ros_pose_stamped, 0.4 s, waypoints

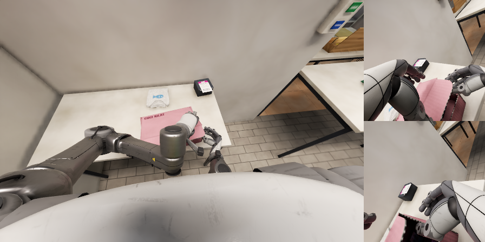R 395 -166 126, 84 50 -20, 45 -86 -25, 24, tips 15 31 134, 25 71 135, 7 70 135, -11 71 131. L 371 -87 211, 16 -9 -98, -85 49 -18, 104, tips 9 11 133, 25 -111 135, 7 -112 136, -11 -113 132. Base. Camera 119 -9 723, 51 -7 -86, -13 -99 0
right_pose: {position: {x: 0.3951, y: -0.1656, z: 0.1262}, orientation: {x: -0.768, y: -0.109, z: -0.581, w: 0.246}}
right_gripper: {position: 0.0239}
right_thumb: {thumb_x: 0.0153, thumb_y: 0.0305, thumb_z: 0.1341}
right_index: {index_x: 0.0246, index_y: 0.0709, index_z: 0.1353}
right_middle: {middle_x: 0.0067, middle_y: 0.0705, middle_z: 0.1351}
right_ring: {ring_x: -0.0110, ring_y: 0.0711, ring_z: 0.1313}
left_pose: {position: {x: 0.3712, y: -0.0872, z: 0.2108}, orientation: {x: -0.497, y: 0.863, z: -0.079, w: 0.046}}
left_gripper: {position: 0.1037}
left_thumb: {thumb_x: 0.0087, thumb_y: 0.0107, thumb_z: 0.1328}
left_index: {index_x: 0.0253, index_y: -0.1113, index_z: 0.1352}
left_middle: {middle_x: 0.0069, middle_y: -0.1122, middle_z: 0.1355}
left_ring: {ring_x: -0.0114, ring_y: -0.1130, ring_z: 0.1316}
base: {forward: 0.0000, left: 0.0000, turn_left: 0.000}

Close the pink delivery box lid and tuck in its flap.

right_pose: {position: {x: 0.3916, y: -0.2150, z: 0.1420}, orientation: {x: -0.761, y: -0.176, z: -0.576, w: 0.240}}
right_gripper: {position: 0.0289}
right_thumb: {thumb_x: 0.0147, thumb_y: 0.0269, thumb_z: 0.1341}
right_index: {index_x: 0.0246, index_y: 0.0739, index_z: 0.1353}
right_middle: {middle_x: 0.0067, middle_y: 0.0745, middle_z: 0.1351}
right_ring: {ring_x: -0.0110, ring_y: 0.0746, ring_z: 0.1313}
left_pose: {position: {x: 0.3716, y: -0.0875, z: 0.2103}, orientation: {x: -0.496, y: 0.863, z: -0.082, w: 0.046}}
left_gripper: {position: 0.1032}
left_thumb: {thumb_x: 0.0092, thumb_y: 0.0071, thumb_z: 0.1338}
left_index: {index_x: 0.0254, index_y: -0.1128, index_z: 0.1354}
left_middle: {middle_x: 0.0069, middle_y: -0.1123, middle_z: 0.1355}
left_ring: {ring_x: -0.0113, ring_y: -0.1126, ring_z: 0.1315}
base: {forward: -0.0002, left: -0.0004, turn_left: 0.001}
